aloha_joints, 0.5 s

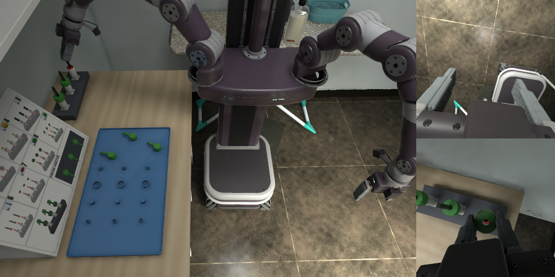R joints 112 33 25 66 37 42 -74, -59 -746 950, 24 -45 -86, -88 -47 0, 34. L joints 26 39 33 78 1 31 -27, 450 371 778, 0 0 -100, 0 -100 0, 94. Torso joints 650. Base. Camera 839 -182 1633, -59 0 -81, -1 100 1
[0.454, 0.674, 0.573, 1.356, 0.012, 0.538, -0.465, 1.00, 1.949, 0.572, 0.429, 1.150, 0.643, 0.725, -1.297, 0.36, 0.650, 0.000, 0.000, 0.000]

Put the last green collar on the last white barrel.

[0.454, 0.674, 0.573, 1.356, 0.013, 0.538, -0.465, 1.00, 1.944, 0.593, 0.431, 1.136, 0.648, 0.714, -1.300, 0.29, 0.650, 0.000, 0.000, 0.000]
